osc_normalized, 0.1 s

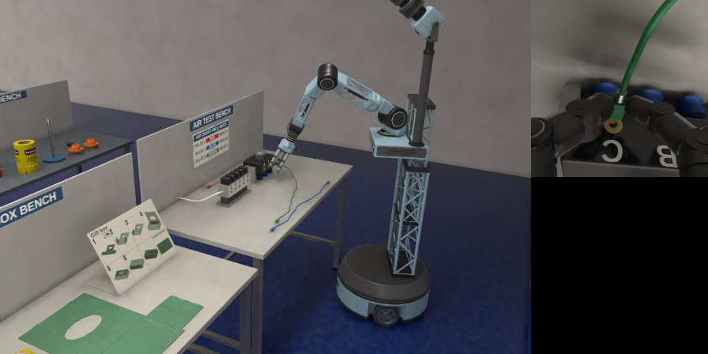R 743 -100 100, 38 -8 -92, 21 98 1, 9, tips 0 -17 174, 30 94 177, 0 15 177, -30 94 177. Base. Camera 535 3015 1247, 9 -92 -37, -99 -10 2

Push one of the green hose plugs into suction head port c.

[-0.053, 0.020, 0.001, 0.000, 0.000, 0.000, 1.00, 0.000, -0.021, 0.013, 0.000, -0.007, 0.003, 0.000, 0.030, 0.025, 0.000, -0.007, 0.003, 0.000, 0.000, 0.000]
